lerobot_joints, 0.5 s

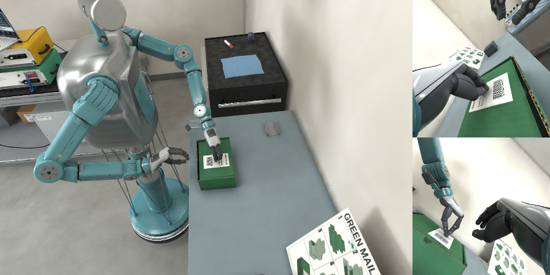R joints -54 25 1 126 34 31 -17, 282 -280 171, 86 8 -51, 50 5 86, 14, tips 15 33 124, 21 61 125, 4 62 125. L joints 78 -11 -125 65 -23 -10 117, 415 -228 90, 12 -35 -93, -30 88 -37, 0, tips 14 -48 122, 22 -49 125, 4 -48 124. Torso joints 434. Base. Camera 407 -995 988, -2 71 -70, 99 -6 -9
{"right_j1.pos": -54.4, "right_j2.pos": 25.4, "right_j3.pos": 1.5, "right_j4.pos": 126.0, "right_j5.pos": 34.2, "right_j6.pos": 30.7, "right_j7.pos": -17.1, "right_grip.pos": 14, "right_thumb_x.pos": 15.1, "right_thumb_y.pos": 32.7, "right_thumb_z.pos": 124.4, "right_index_x.pos": 20.8, "right_index_y.pos": 61.3, "right_index_z.pos": 125.2, "right_middle_x.pos": 4.4, "right_middle_y.pos": 61.6, "right_middle_z.pos": 125.4, "left_j1.pos": 77.7, "left_j2.pos": -11.4, "left_j3.pos": -125.3, "left_j4.pos": 65.5, "left_j5.pos": -22.6, "left_j6.pos": -9.9, "left_j7.pos": 117.3, "left_grip.pos": 0, "left_thumb_x.pos": 13.5, "left_thumb_y.pos": -47.7, "left_thumb_z.pos": 121.5, "left_index_x.pos": 21.7, "left_index_y.pos": -49.1, "left_index_z.pos": 124.9, "left_middle_x.pos": 3.8, "left_middle_y.pos": -48.4, "left_middle_z.pos": 123.5, "t1.pos": 434.2, "forward.pos": 0.0, "left.pos": 0.0, "turn_left.pos": 0.0}

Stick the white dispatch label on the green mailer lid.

{"right_j1.pos": -63.1, "right_j2.pos": 43.5, "right_j3.pos": 13.1, "right_j4.pos": 121.6, "right_j5.pos": 37.7, "right_j6.pos": 38.0, "right_j7.pos": -2.2, "right_grip.pos": 14, "right_thumb_x.pos": 14.6, "right_thumb_y.pos": 32.7, "right_thumb_z.pos": 123.7, "right_index_x.pos": 20.8, "right_index_y.pos": 61.3, "right_index_z.pos": 125.2, "right_middle_x.pos": 4.4, "right_middle_y.pos": 60.9, "right_middle_z.pos": 125.5, "left_j1.pos": 76.9, "left_j2.pos": -11.0, "left_j3.pos": -124.4, "left_j4.pos": 65.3, "left_j5.pos": -20.8, "left_j6.pos": -9.5, "left_j7.pos": 114.2, "left_grip.pos": 0, "left_thumb_x.pos": 19.6, "left_thumb_y.pos": -74.5, "left_thumb_z.pos": 105.8, "left_index_x.pos": 18.4, "left_index_y.pos": -27.3, "left_index_z.pos": 112.4, "left_middle_x.pos": 4.8, "left_middle_y.pos": -39.1, "left_middle_z.pos": 118.3, "t1.pos": 434.5, "forward.pos": 0.0, "left.pos": 0.0, "turn_left.pos": 0.0}
